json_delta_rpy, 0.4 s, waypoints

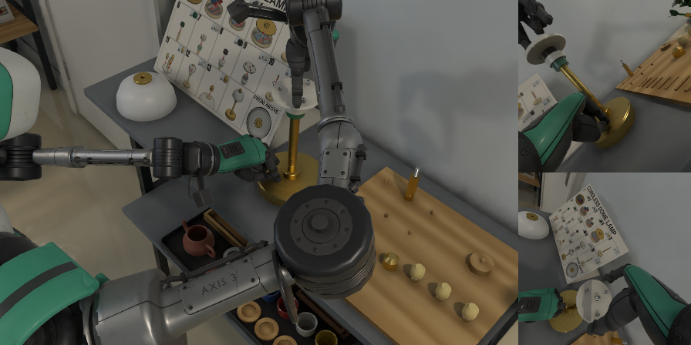R 608 -114 240, 0 -1 -100, 84 54 0, 87, tips 15 -5 124, 23 95 127, 7 98 125, -10 43 56, -22 42 51. L 565 -94 21, 46 -24 -86, -76 40 -51, 0, tips 9 -54 119, 16 -58 127, 6 -44 70, -10 -42 61, -21 -40 56. Base. Camera -13 -540 770, 55 45 -71, 64 -77 1

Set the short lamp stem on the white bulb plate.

{"right": {"position": {"x": 3.7, "y": 0.4, "z": 8.7}, "rotation": {"roll": 0.0, "pitch": 0.2, "yaw": -0.1}, "grip": 1.00, "thumb": {"thumb_x": 0.0, "thumb_y": -3.5, "thumb_z": 0.0}, "index": {"index_x": 0.0, "index_y": 9.5, "index_z": -2.1}, "middle": {"middle_x": 0.0, "middle_y": 5.0, "middle_z": 0.0}, "ring": {"ring_x": 0.1, "ring_y": -1.9, "ring_z": 5.4}, "little": {"little_x": 0.8, "little_y": -2.8, "little_z": 6.1}}, "left": {"position": {"x": 2.4, "y": 1.4, "z": -21.5}, "rotation": {"roll": 1.0, "pitch": 2.0, "yaw": 0.3}, "thumb": {"thumb_x": 6.3, "thumb_y": 6.1, "thumb_z": 3.6}, "index": {"index_x": 2.5, "index_y": 16.4, "index_z": -5.0}, "middle": {"middle_x": 0.1, "middle_y": 0.5, "middle_z": -0.2}, "ring": {"ring_x": -0.2, "ring_y": 0.0, "ring_z": -0.5}, "little": {"little_x": 0.4, "little_y": 0.0, "little_z": 0.2}}, "base": {"forward": -0.2, "left": 0.1, "turn_left": 0.0}}
